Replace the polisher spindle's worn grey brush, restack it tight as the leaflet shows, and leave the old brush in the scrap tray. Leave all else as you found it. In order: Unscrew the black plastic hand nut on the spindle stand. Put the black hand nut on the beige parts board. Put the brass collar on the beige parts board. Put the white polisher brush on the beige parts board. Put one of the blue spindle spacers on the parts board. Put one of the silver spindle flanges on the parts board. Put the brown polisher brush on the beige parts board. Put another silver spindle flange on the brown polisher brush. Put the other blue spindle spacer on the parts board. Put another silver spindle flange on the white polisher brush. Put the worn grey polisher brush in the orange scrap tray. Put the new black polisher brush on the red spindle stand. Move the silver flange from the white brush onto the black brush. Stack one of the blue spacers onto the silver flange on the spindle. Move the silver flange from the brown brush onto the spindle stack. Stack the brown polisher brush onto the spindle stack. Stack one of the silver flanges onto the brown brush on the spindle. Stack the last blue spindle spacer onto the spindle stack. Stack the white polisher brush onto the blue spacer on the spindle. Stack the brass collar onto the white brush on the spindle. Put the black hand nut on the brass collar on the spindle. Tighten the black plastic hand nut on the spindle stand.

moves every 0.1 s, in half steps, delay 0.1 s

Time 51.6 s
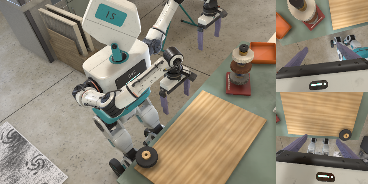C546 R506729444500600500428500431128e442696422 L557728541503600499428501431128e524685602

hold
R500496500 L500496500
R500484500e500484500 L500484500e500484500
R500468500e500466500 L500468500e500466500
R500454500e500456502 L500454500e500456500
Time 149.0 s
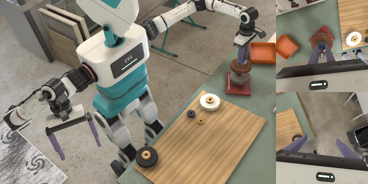C546 R412708380511594468406500467128e346692412 L597747519503600499427501431025e553687579

hold
L500496500
L500488500
L500482500
L500476500
L500470500
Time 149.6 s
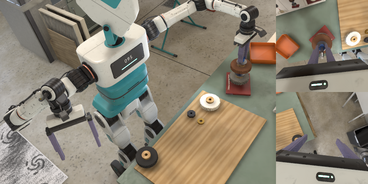C546 R412708380511594468406500467128e346692412 L597745519503600499427501431025e553686579

L498466500
L498464500
L498464500
L498462500
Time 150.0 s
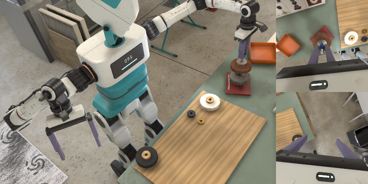C546 R412708380511594468406500467128e346692412 L597738519503600499427501431025e553684578

L498462500
L498464500
L498466500
L498468500
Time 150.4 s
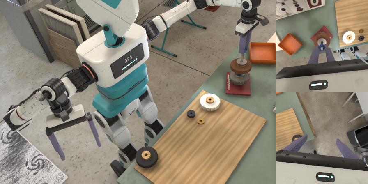C546 R412708380511594468406500467128e346692412 L597730519503600499427501431025e552682576

L502472500
L502474500e498482490
L499478496
L494480489
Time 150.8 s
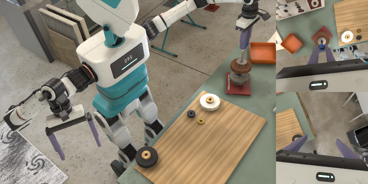C546 R412708380511594468406500467128e346691412 L597723519503600499427501431025e552679574

L482486471
L468492451
L457496437
L449498429e500484467
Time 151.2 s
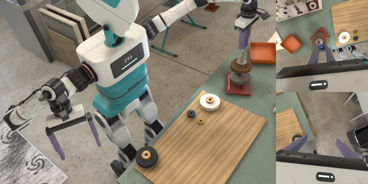C546 R412708380511594468406500467128e346691413 L592720513503600499427501431025e552676571

L445506428e499484465
L445518430e502492467
L452534434e504500469
L457548439e506504470
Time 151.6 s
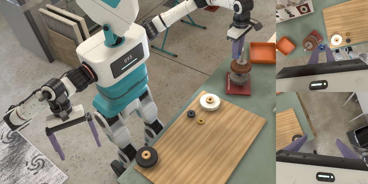C546 R412708380511594468405500467128e346691413 L581721497503600499428502431025e552673563

L458554441e506508470
L458556441e505510466
L460556443e505512462
L460556443e502512459
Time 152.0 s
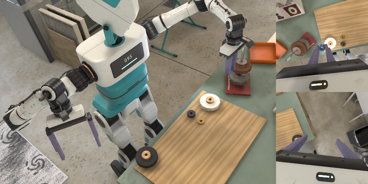C546 R412709380511594468406500467128e346691413 L571733484503600499428502431025e553675556

L462556442e501512457
L462558444e501514453
L462556442e500514451
L459556441e498516447
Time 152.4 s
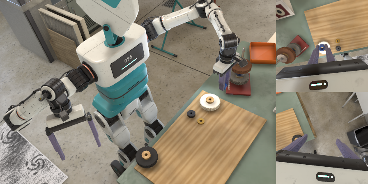C546 R412708380511594468406500467128e346691413 L562745471503600499428502431025e553677546

L458556441e493518444
L458558441e490520443
L458556443e489522443
L461556447e487524446
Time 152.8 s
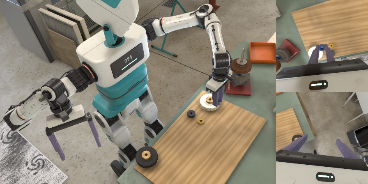C546 R412709380511594468405500467128e346691413 L553758459503600499428502431025e552681533

L469556457e489526455
L479556467e493526465
L490560480e497530476
L498564490e499532484
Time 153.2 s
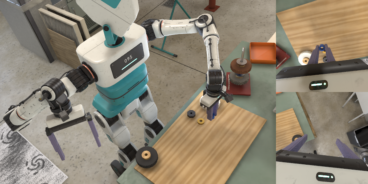C546 R412708380511594468406500467128e346691413 L546771449503600499428502431025e549687522

L504562497e500528492
L502554500
L500538500
L498526500
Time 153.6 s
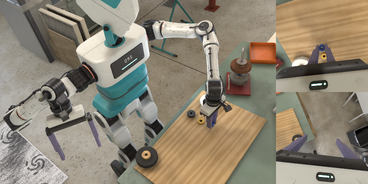C546 R412708380511594468406500467128e346691412 L546784448503600499427501431025e549693519

L498514500
L498510500
L498506500
L500504500
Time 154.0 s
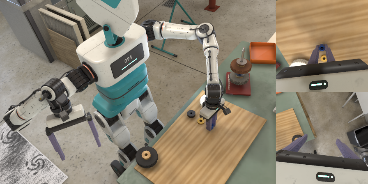C546 R412708380511594468406500467128e346691412 L546788448503600499427501431025e549696519

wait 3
L500502500
L498502500500500500515
L498502500500500500504
hold
hold
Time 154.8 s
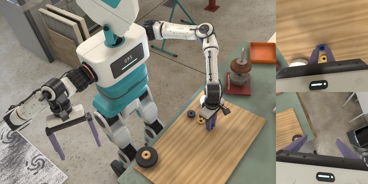C546 R412708380511594468406500467128e346692412 L545788448503600499428501431029e549696519

L500502498500500500494
hold
L500500500500500500515
hold
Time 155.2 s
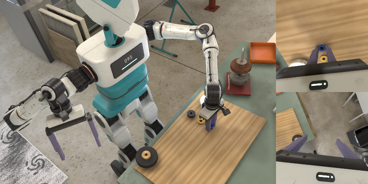C546 R412708380511594468406500467128e346692412 L545789447503600499427501431029e549696518

L500498500
L500498500
hold
hold
L500490500
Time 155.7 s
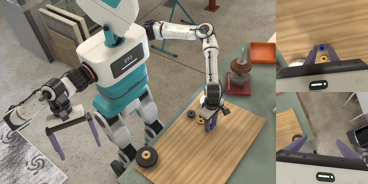C546 R412708380511594468406500467128e346691412 L545789448503600499428501431044e549696519

L502478500
L503460504
L504446509500500500503
L514438520
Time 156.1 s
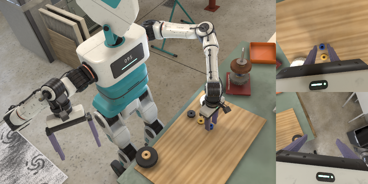C546 R412708380511594468406500467128e346691412 L546784448503600499427501431044e549694520

L525436534500500502507e509464537
L531438545
L533440551502500500503
L533440554502500500500
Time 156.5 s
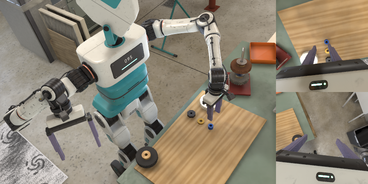C546 R412709380511594468406500467128e346692412 L550770454502600498427501431051e552686529

L535438554500500500503
L535434554
L535432554502500502504e502472551
L535432550
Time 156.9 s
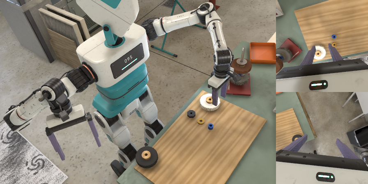C546 R412708380511594468406500467128e346692412 L558756466503600498428501431057e554681542

L536434546502500500504
L532436549
L533436552502500500503
L537434552
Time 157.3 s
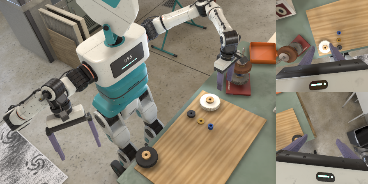C546 R412709380511594468406500467128e346691413 L566741477503600498427501431065e554677552

L541436551500500500503e492482530
L541440553
L542444557
L545460562
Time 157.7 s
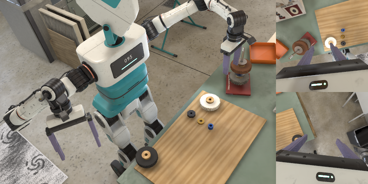C546 R412709380511594468406500467128e346691413 L574727489502600498427500431071e552674559

L546478568
L552490573e497506537
L553496573e497506535
L551498571
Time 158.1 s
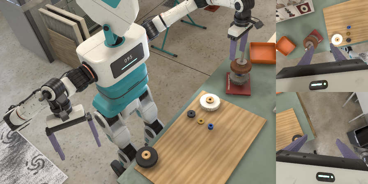C546 R412709380511594468406500467128e346691413 L585721504502600498427500431071e552675567

L548502566
L537512550
L524524530
L513536514
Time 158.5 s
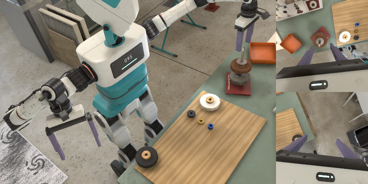C546 R412708380511594468406500467128e346691413 L595722518502600498427500431071e552678574

L503544505
L500550500
L500552498
L500552498e500512510
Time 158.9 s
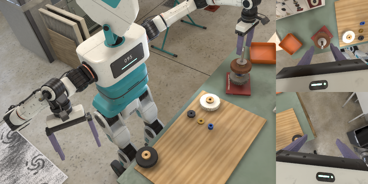C546 R412708380511594468406500467128e346691413 L597731519503600499427501431071e553682577

L502552500
L502546500
L502540500
L502532500
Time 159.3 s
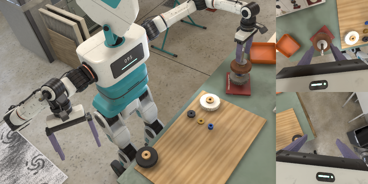C546 R412708380511594468406500467128e346692412 L597742519503600499427501431071e553685579

L500524498
L498518500
L498516502
L498512500
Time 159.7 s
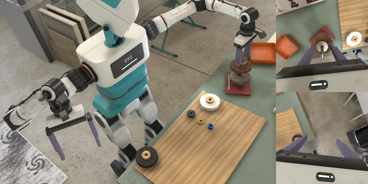C546 R412708380511594468406500467128e346691413 L597748519502600499427501431071e553688579

L498508500
hold
hold
hold
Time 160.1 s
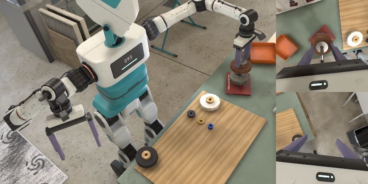C546 R412708380511594468406500467128e346692412 L597750519503600499427501431071e553688580

L502498498
L502498498500500500493
hold
hold
L500500500500500500493
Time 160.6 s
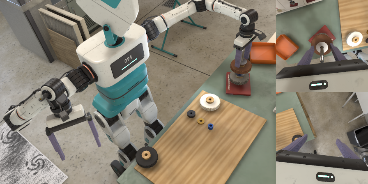C546 R412708380511594468406500467128e346692412 L597750519503600499427501431064e553688580

hold
L500500500500500500493
hold
L500500500500500500493
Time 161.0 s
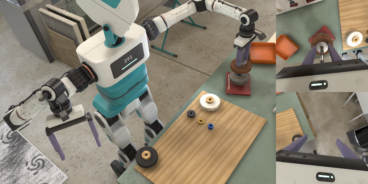C546 R412708380511594468406500467128e346692412 L597750519503600499427501431052e553688580

hold
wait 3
L500496500
L500494502
L500486502
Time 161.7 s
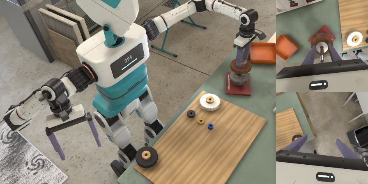C546 R412708380511594468406500467128e346692412 L597749519503600499427501431051e553688580

L500480500
L500472500
L500466500
L500464500
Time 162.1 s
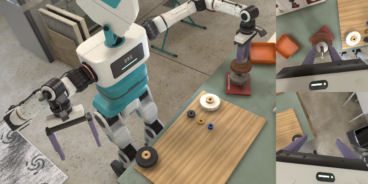C546 R412708380511594468406500467128e346692412 L597744519503600498427501431051e553687579

L500464498
L500464500e498480492
L498464500
L498464500
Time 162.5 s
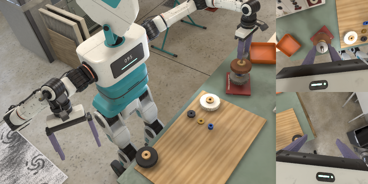C546 R412708380511594468406500467128e346691413 L597736519502600499427501431051e553684578

L500464500
L500464500
L500464500
L500466498
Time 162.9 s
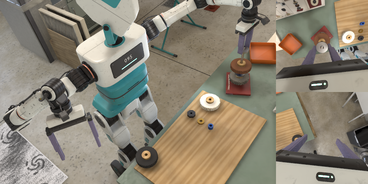C546 R412709380511594468406500467128e346691413 L597728519502600498427501431051e552681576

L500468498
L500472498
L497478495
L487484478
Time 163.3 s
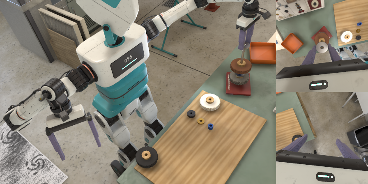C546 R412708380511594468406500467128e346691413 L596722519502600498427501431051e552678574

L479488457
L470492435e500478459
L465496419e498476449
L463504416e501484447
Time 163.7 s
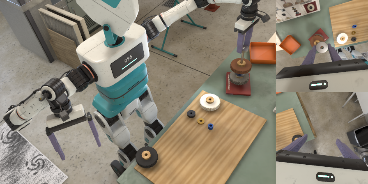C546 R412708380511594468406500467128e346691413 L591719508503600499427501431051e552675568

L463514418e502492451
L464530424
L466544431
L468552435
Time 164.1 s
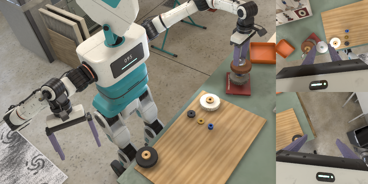C546 R412708380511594468406500467128e346691413 L583724490503600499427501431051e552673557

L471554437
L468558435
L468560433e498510451
L470558433
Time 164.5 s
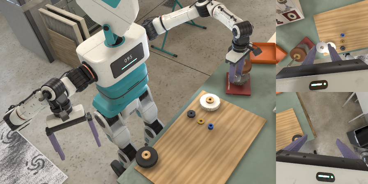C546 R412708380511594468406500467128e346691413 L576737476502600499427501431051e553676548

R500500500 L470554433
L468554433
L466554433
L465556429
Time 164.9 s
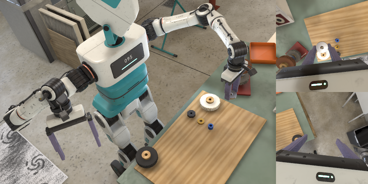C546 R412708380511594468406500467128e346691412 L569749461502600499427501431051e552680535

L465556428e480522433
L467558429
L472558434
L476558444
